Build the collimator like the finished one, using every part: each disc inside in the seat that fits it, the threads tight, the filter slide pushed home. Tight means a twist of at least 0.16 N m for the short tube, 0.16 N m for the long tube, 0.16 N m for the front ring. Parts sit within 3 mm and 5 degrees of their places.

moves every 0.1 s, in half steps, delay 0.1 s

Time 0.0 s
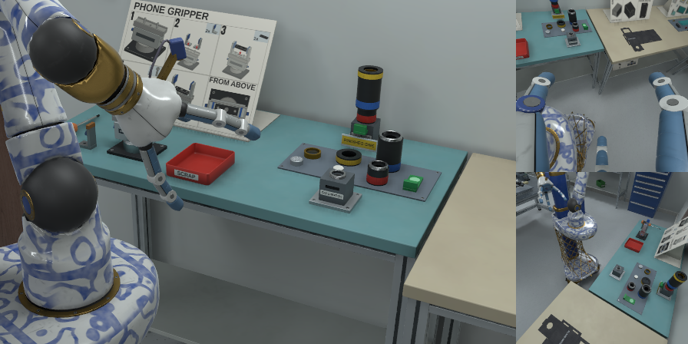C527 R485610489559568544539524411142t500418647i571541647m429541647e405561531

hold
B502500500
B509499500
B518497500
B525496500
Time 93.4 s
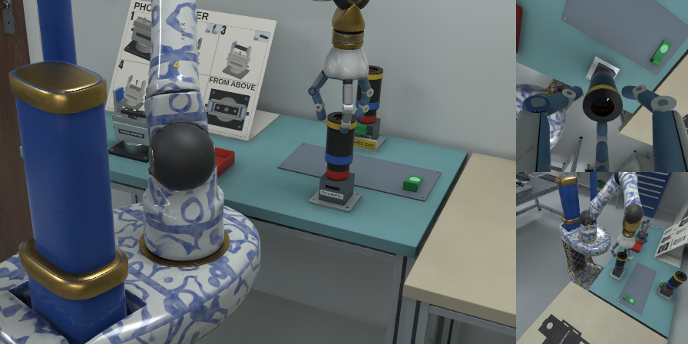C527 R544645604500600501597500475066t500459647i536521647m465521646e467567587

R500500500500382500500
R500500500500382500500
R500500500501382502500
R500498500501382502500
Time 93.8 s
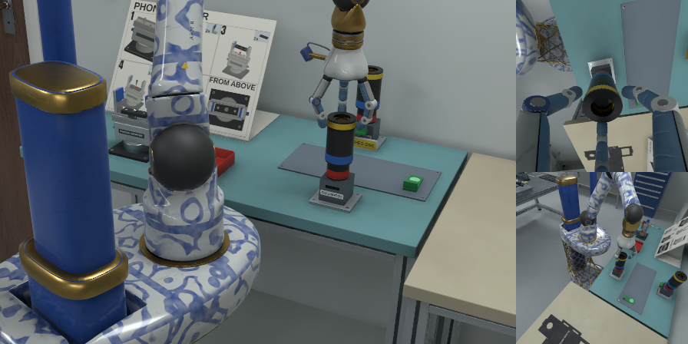C527 R544645605500600501579499561066t500459647i536521647m465521646e472560574

R502498499500384500500
R500500500500384500500
R500500500500382500500
R500500500500382500500
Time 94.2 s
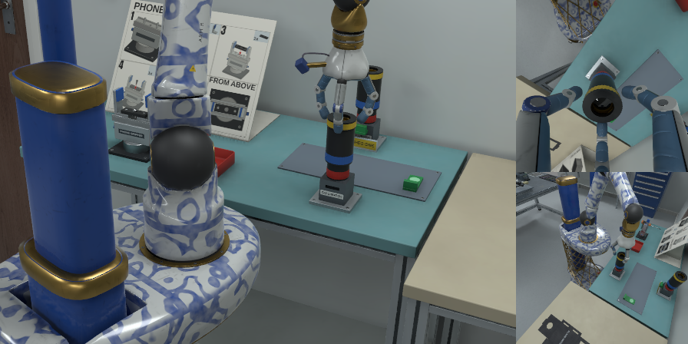C527 R544645604500600501503499600066t500459647i536521647m465521646e476558567

R500500500498382501500
R500500500498388501500t500505500i495497500m504497500
R500500500501402502500
R500500500501444502500t500505500e496500505
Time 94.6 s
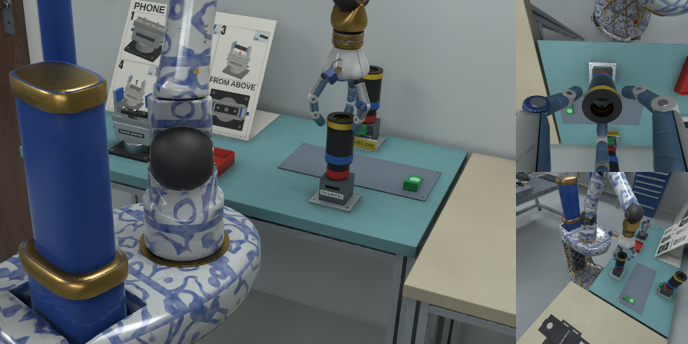C527 R544645605500600501426500567062t500461647i534520647m466519647e478557564

R500500500500514500500t500505500i495497500m504498500
R498500501499572498500t500505500i495497500m500501500
R499500498499604498500t500501500i498499500
R500500500500616500500t500504499i494498498m505496499
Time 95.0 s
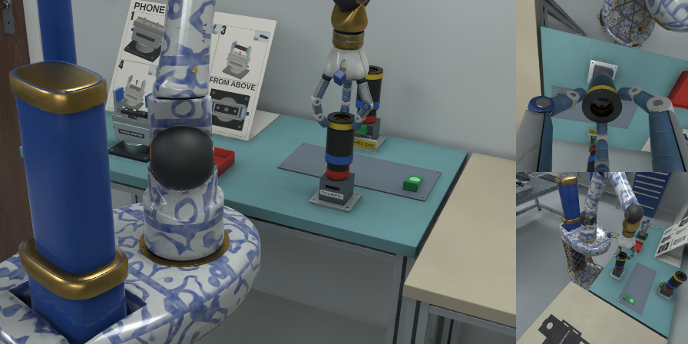C527 R544645604500600501441500581055t500466647i531517647m468519647e475558568

R501500502500618500500t500508497i489495496m512492496
R501498502499618498500t500512496i484493494m516489494
R500498500499620498500m515491495e476522545
R500498500502618499500
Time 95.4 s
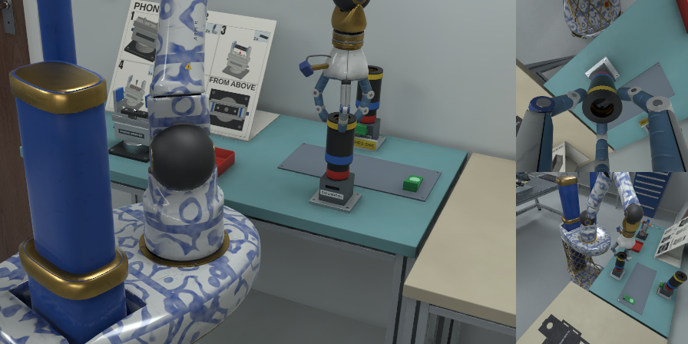C527 R544645604500600501515500599052t500467646i530516647m470517646e471561576

R500498500502618499500e480524545
R502498499500618500500t500510497
R502498499500618500500
R500498500500618500500
